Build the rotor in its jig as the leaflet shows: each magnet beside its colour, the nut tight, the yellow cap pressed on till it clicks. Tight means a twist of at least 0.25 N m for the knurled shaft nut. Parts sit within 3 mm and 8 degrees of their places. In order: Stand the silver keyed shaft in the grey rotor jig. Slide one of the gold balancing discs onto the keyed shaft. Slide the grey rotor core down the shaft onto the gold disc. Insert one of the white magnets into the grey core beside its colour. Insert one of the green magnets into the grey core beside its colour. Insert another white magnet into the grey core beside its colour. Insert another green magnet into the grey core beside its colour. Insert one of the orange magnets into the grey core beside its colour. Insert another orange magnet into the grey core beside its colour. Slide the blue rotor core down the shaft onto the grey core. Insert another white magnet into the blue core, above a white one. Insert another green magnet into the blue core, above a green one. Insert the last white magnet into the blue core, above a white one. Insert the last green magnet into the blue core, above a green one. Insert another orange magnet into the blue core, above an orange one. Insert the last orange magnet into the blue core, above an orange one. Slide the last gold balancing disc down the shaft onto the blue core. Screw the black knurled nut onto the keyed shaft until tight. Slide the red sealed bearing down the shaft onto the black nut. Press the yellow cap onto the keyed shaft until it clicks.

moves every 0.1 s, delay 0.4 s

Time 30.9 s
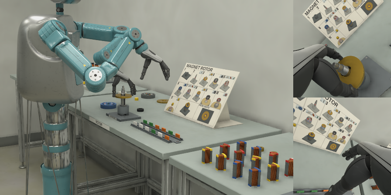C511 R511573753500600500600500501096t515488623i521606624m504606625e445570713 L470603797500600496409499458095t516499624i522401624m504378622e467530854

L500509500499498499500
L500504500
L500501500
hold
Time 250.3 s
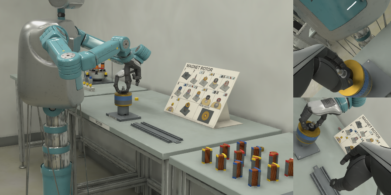C511 R485579745500600500563500578029t515516624i515577626m507543574e424549674 L471597797500600501592500538030t515477624i520432625m504433625e463557864

L500499500500518500500e504484487
L500499500500516500500
L500500500500510500500
hold
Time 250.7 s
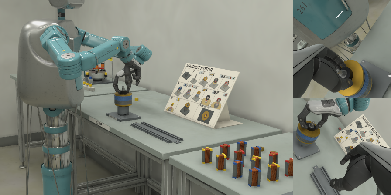C511 R485580745500600500563500578029t515516624i515577626m507543574e424549674 L471597797500600501599500516030t515477624i520432625m504432625e465551860

hold
hold
L500499500t499474492i500518494m501509497
L500498500t500491498i500506499m500503499e502493500
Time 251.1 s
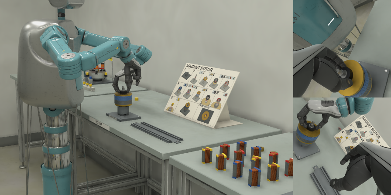C511 R485580744500600500563500578029t515516624i515577626m507543574e424549674 L471597797500600501600500498030t515477624i520432625m504433625e466547855

Lt500501500i500499500m500499500e502490500
L500498500t500501500i500499500m500499500
L500498500t499501500i500498500m500498500
Lt500502500i500498500m500498500
Lt500504500i500495500m500494500
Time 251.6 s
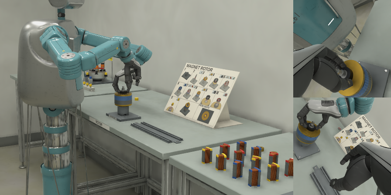C511 R485580744500600500563500578029t515516624i515577626m507543574e424549674 L471597797500600501600500498031t515478624i520432626m503432625e466546855

Lt500507500i500492500m500492500
Lt500505500i501494500m501493500
Lt500502500
hold
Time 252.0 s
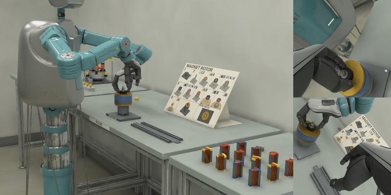C511 R485580744500600500563500578029t515516624i515577626m507543574e424549674 L471596797500600501600500498037t515480624i520429626m503429625e467544855

L500500500500493500500
L499500500500478500500e501502520
L500501500500465500500
L500501500500460500500
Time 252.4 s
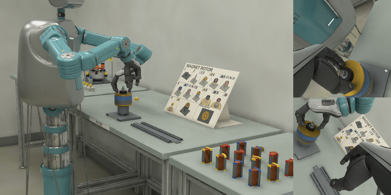C511 R485580745500600500563500578029t515516624i515577626m507543574e424549674 L471596797500600501600500498049t515486624i521422626m504422625e467544855

L500500499500459500500
L500499499500459500500e494502538
L500500499499459500500
L500500499499459500500
